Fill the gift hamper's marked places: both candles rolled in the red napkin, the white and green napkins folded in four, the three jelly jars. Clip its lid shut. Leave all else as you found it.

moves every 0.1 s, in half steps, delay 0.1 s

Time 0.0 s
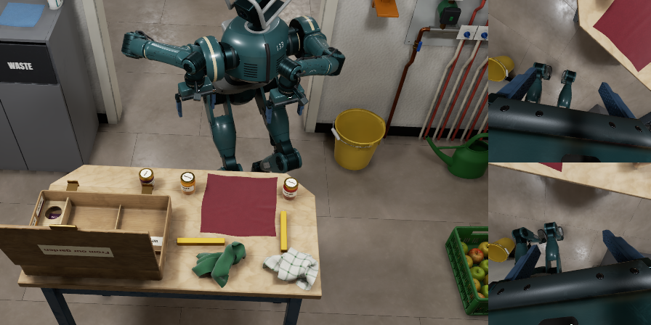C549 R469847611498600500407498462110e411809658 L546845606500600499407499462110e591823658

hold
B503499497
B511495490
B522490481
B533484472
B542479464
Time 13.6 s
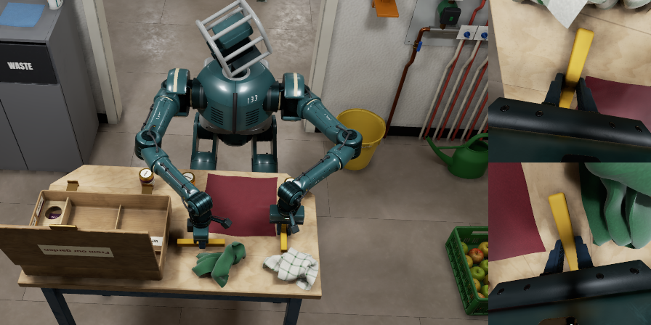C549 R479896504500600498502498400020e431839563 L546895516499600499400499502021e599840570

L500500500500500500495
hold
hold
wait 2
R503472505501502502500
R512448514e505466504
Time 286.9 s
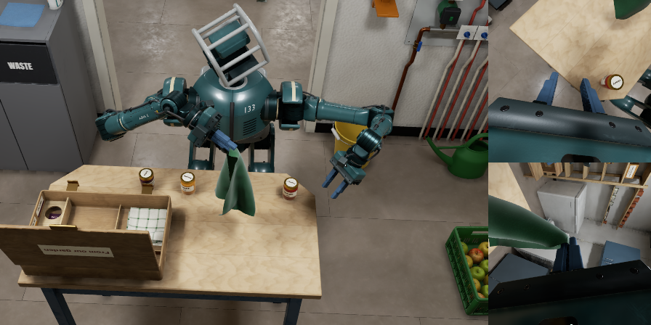C549 R504795520583534455545413518002e403821566 L579850527452584475451499587040e631840601

R503500510480470509500
R502502508482470509500
R500500509484470508500
R500500513493468504500
R502498517504466498500
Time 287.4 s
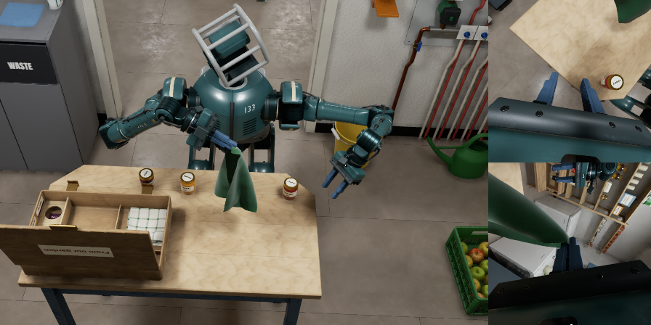C549 R504795522590535473544422545002e406826562 L579850527452584475451499587040e631840601

R500498518507466496500
R500498518510468497500e521508489
R500498518510468497500
R500498516508466498500
R500498516508466498500
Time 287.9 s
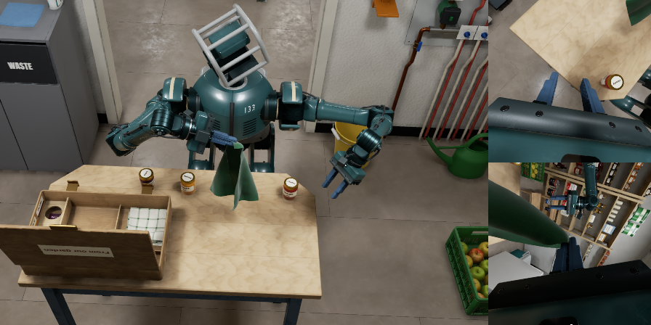C549 R504795527594533504527418551002e413829558 L579850527452584475451499587040e631840601

R498498517510468497500
R497496520510468497500
R496498518510466497500e548506484
R496498518509466495500e549508485
R494498519510466497500
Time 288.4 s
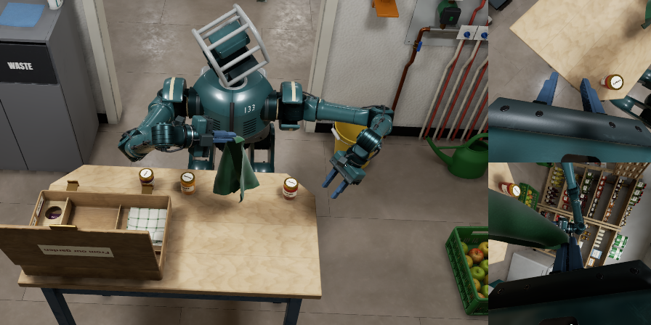C549 R503794533589529536509413549002e424831553 L579850527452584475451499587040e631840601

R494498519510466497500
R495496516508470498500
R496500509504482498500
R498500505
hold
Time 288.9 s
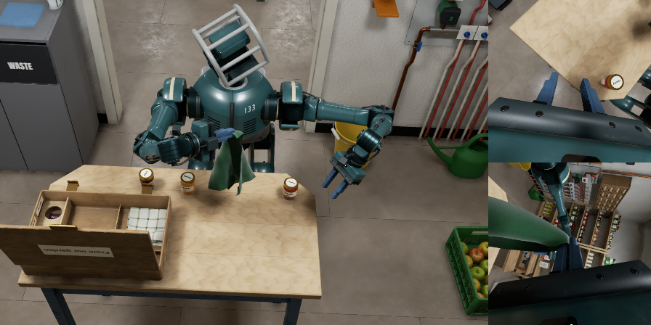C549 R501794537576524560493410543002e434830552 L579850527452584475451499587040e631840601

hold
hold
hold
hold
hold
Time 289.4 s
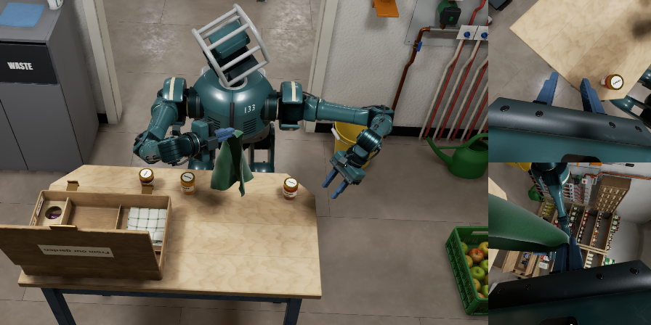C549 R501794537576524560494410544002e434830552 L579850527452584475451499587040e631840601

hold
hold
hold
hold
hold
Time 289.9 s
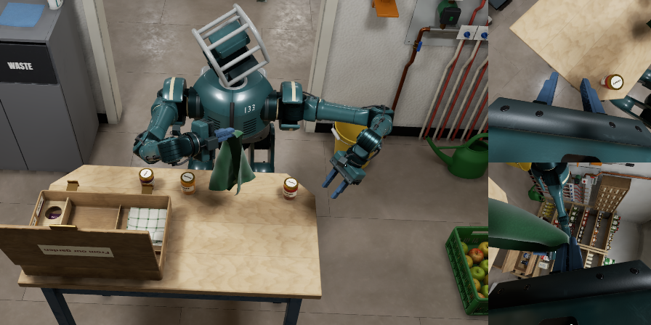C549 R501794537576524560494410544002e434830552 L579850527452584475451499587040e631840601

hold
hold
hold
hold
hold
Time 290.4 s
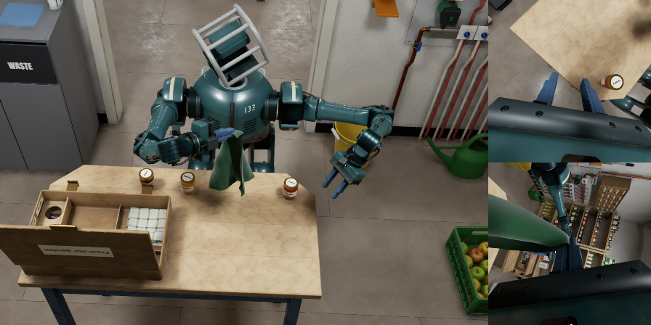C549 R501794537576524560494410544002e434830552 L579850527452584475451499587040e631840601

hold
hold
hold
hold
hold
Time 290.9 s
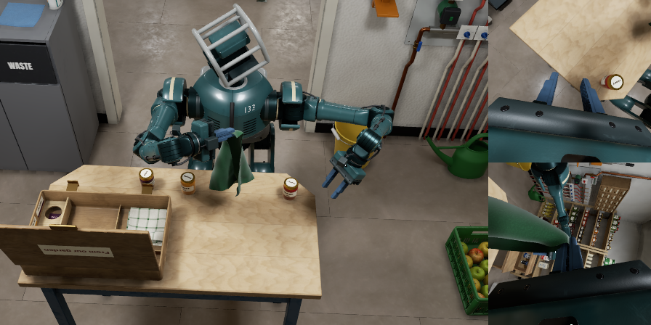C549 R501794537576524560494410544002e434830552 L579850527452584475451499587040e631840601

hold
hold
hold
hold
hold
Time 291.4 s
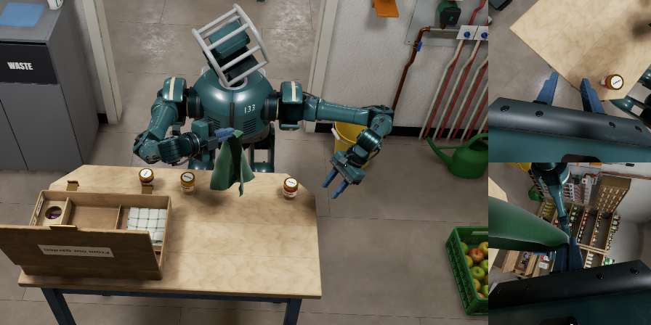C549 R501794537576524560494410544002e434830552 L579850527452584475451499587040e631840601

hold
hold
hold
hold
hold
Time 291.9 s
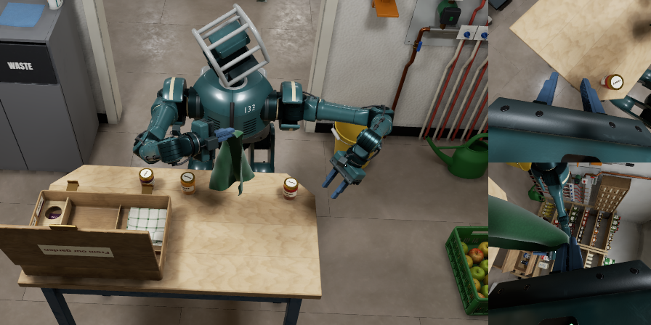C549 R501794537576524560494410544002e434830552 L579850527452584475451499587040e631840601

hold
hold
hold
hold
hold
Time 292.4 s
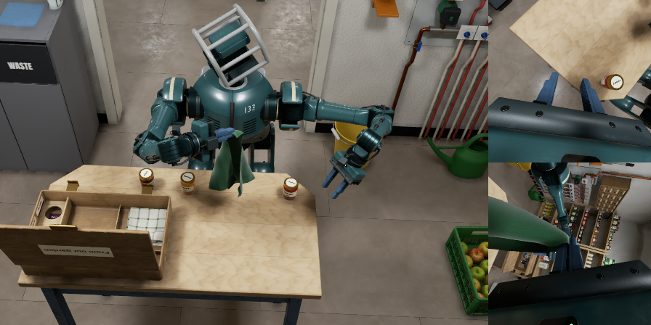C549 R501794537576524560494410544002e434830552 L579850527452584475451499587040e631840601

hold
hold
hold
hold
hold
hold
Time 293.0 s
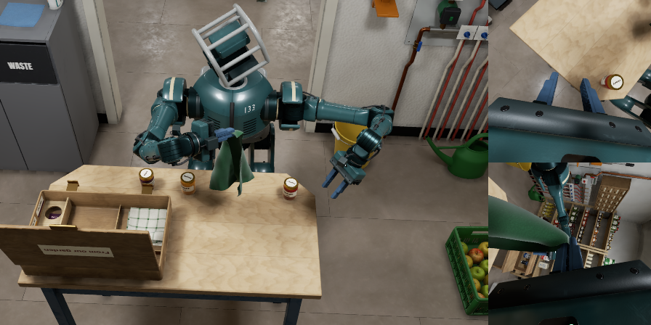C549 R501794537576524560494410544002e434830552 L579850527452584475451499587040e631840601

hold
hold
hold
hold
hold
hold
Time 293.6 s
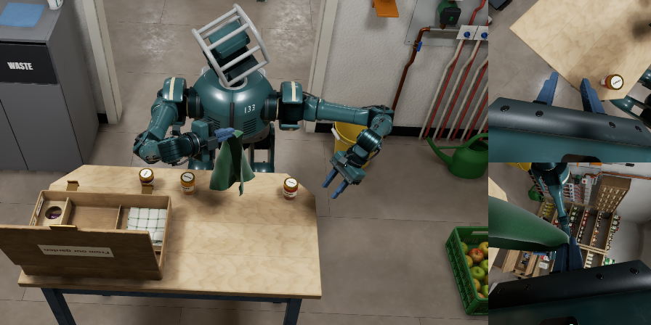C549 R501794537576524560494410544002e434830552 L579850527452584475451499587040e631840601

hold
hold
hold
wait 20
R497498506503496501500 L487496493499510507503
R492496515503492501500 L473494487499522514497
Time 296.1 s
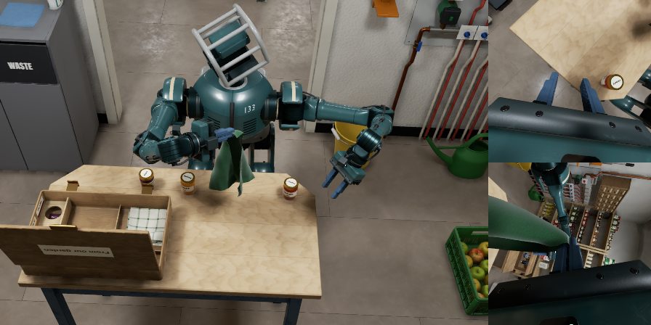C549 R501794537576524560494410543002e434830552 L579850527451584475452499588040e631840601

R491496518503492501500 L468492483498526517500
R491498518503492501500 L467492486496526518494
R491498518503492501500 L466494487496526518500
R492496520503492501500 L466494484498526517500
R490496519504492503500 L469494485498526517500
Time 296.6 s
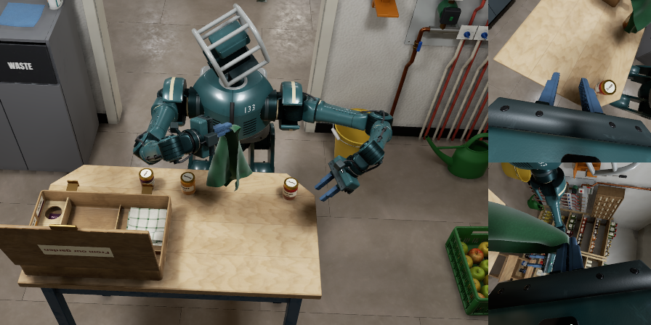C549 R498793542571523567491409540002e434831551 L570848523434574487476495597036e628840595

R490496519504492503500 L470494486498526517497
R491496518503492501500 L468494487496526518500
R491496518503494501500 L467494486496526518500
R490496519503492501500 L470494486498526517500
R488496520503492501500 L471494488498526517500e477500465
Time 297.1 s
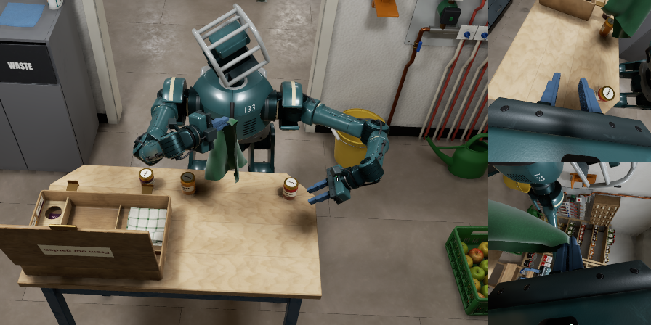C549 R496792547566522572490408537002e434832551 L561847519421562504501496600033e624842585

R491498521503492501500 L472496490498524517500
R492498520503492501500 L468494492498524517497
R491496518503492501500e510510497 L456494503501526515500
R492496515503492501500e508506498 L445494516506528515500
R492498515502492499500e504506498 L439496521508528514500
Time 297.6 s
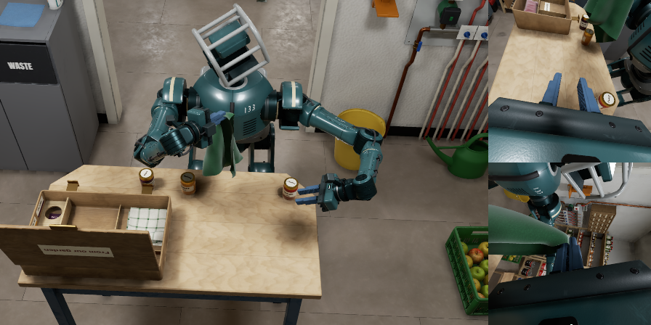C549 R493791553560521577489407534002e434834551 L551845518416549524526498596030e616843575

R492498515500492500500 L438498524509528513500
R492498515503492501500 L440498523510528515500
R494498514503492501500 L442496524508528516496
R493500513503492501500 L443494521508526516500
R492498515503492501500e502504499 L443494521508526516500e452526465
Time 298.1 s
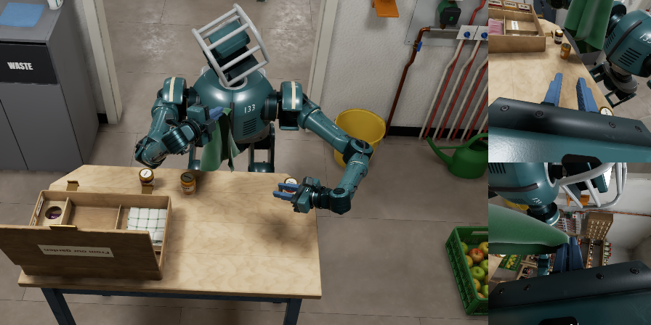C549 R491790557554520582487406532002e435835551 L535844524420534549551496586026e607846565

R492498515502492499500e510510497 L441492522508528514500e444534462
R492498515502492499500 L441494522509528513500e440530464
R492498515503490501500 L443494521510528515500e437526466
R492498515503492501500 L447496519508526514503e434530469
R496498509 L468498512505516509500
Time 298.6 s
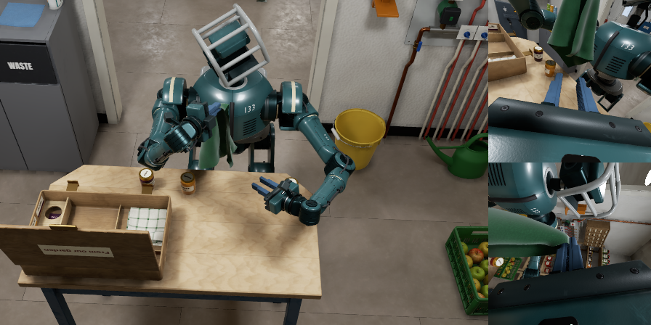C549 R489790561547518586484405529002e437837550 L518842530434518573574499567029e588855554

L489500506502504504495
hold
R501500502500498500500 L502500499500500500500
R500500500
hold
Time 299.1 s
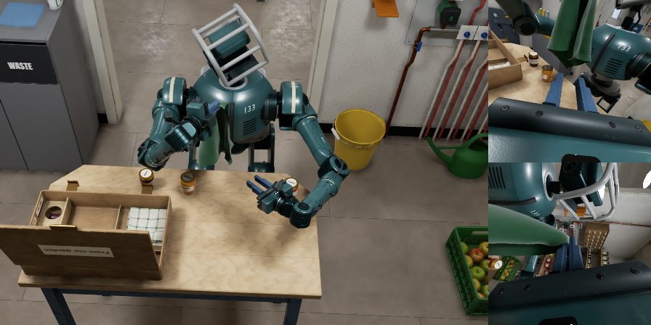C549 R488790562546518587484405528002e437837550 L517842531435516574575499566024e587856553

hold
hold
hold
hold
hold
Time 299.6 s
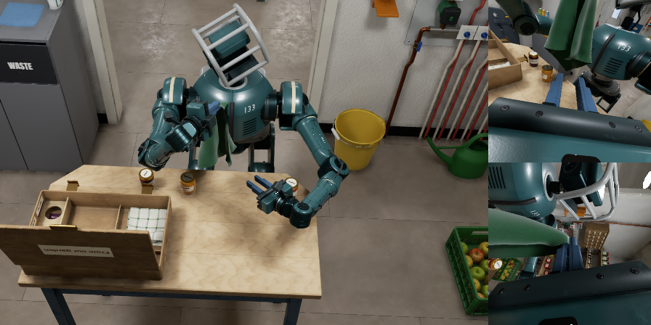C549 R489790562546518587484405528002e437837550 L517842531435516574575499566024e586856553

hold
hold
hold
hold
hold
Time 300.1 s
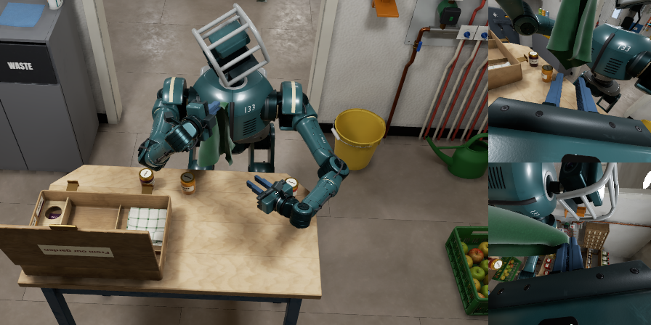C549 R489790562546518587484405528002e437837550 L517842531435516574575499566024e586856553

hold
hold
hold
hold
hold
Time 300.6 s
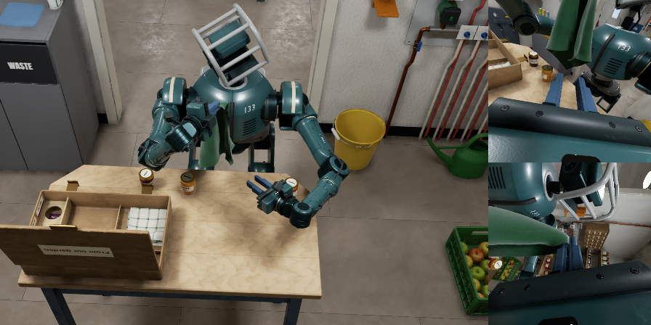C549 R489790562546518587484405528002e437837550 L517842531435516574575499566024e586856553

hold
hold
hold
hold
hold
hold
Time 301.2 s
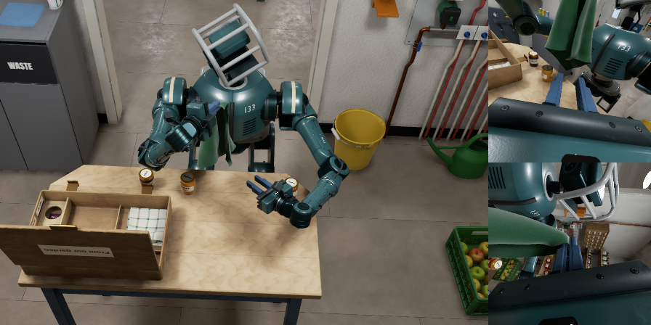C549 R489790562546518587484405528002e437837550 L517842531435516574575499566024e586856553

hold
hold
hold
hold
hold
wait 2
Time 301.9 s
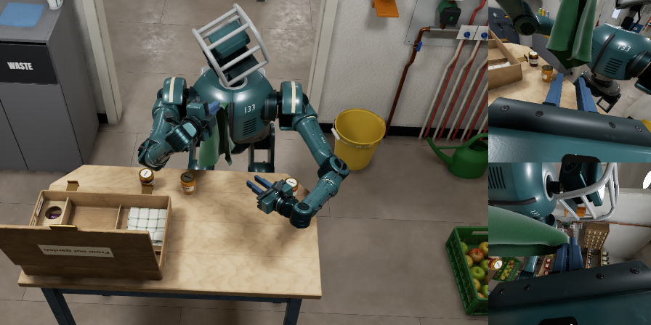C549 R489790562546518587484405528002e437837550 L517842531435516574575499566024e586856553

hold
hold
hold
hold
L483500518500500500503
L468498537500502500507
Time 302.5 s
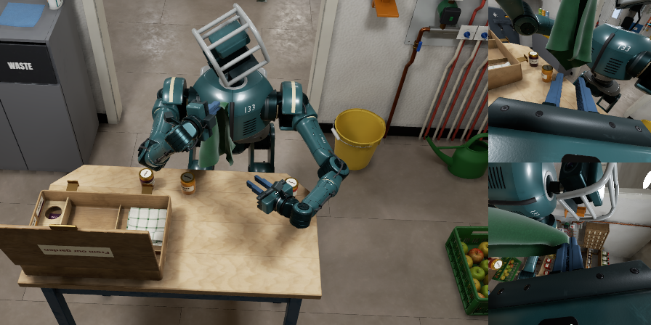C549 R489790562546518587484405528002e437837550 L517842531435516574575499566024e586856553

L463498545e503524505
L462496543e496524502
L462496543500502500500e496518502
L463496542e494518501
L470498537e491522500
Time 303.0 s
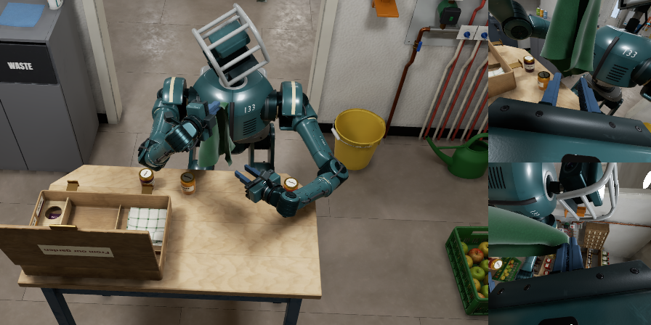C549 R489790562546518587484405528002e437837550 L507841542436516575576499565031e587861554

L478498527500500500505e491520500
L482500521
L483500520
L484504522
L486506521e495516503
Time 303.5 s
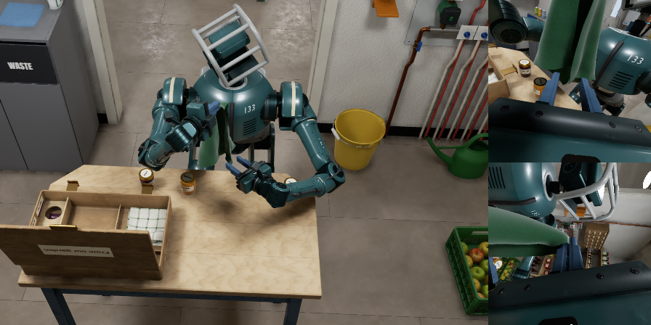C549 R489790562546518587484405528002e437837550 L500841550437517575576499564036e585865554

L491502514e494512501
L496500505500500500503
L500500500
L500500500500500500495
hold
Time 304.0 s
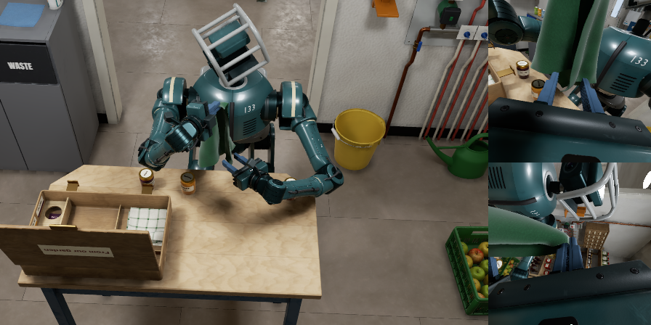C549 R489790562546518587484405528002e437837550 L498842553437517575576499565039e584868554

hold
hold
L502508495500500500497
L504514491501500502489
L502512492
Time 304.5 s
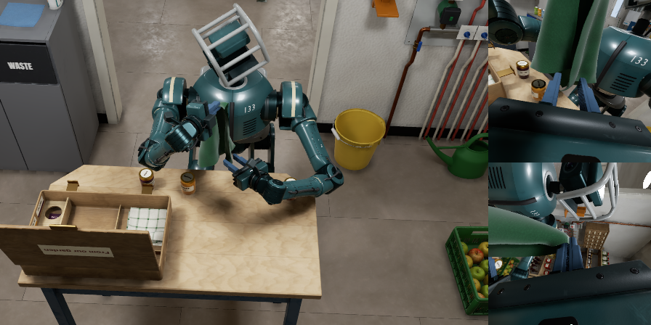C549 R489790562546518587484405528002e437837550 L498842552437517575576499565030e584868554

hold
hold
L498500501500500500492
hold
L500500500
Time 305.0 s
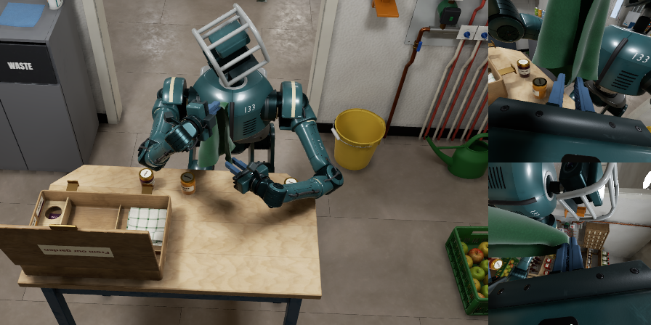C549 R489790562546518587484405528002e437837550 L499844551436516575576500565014e584869555

hold
L500500500500500500496
hold
hold
hold
L500500500500500500497
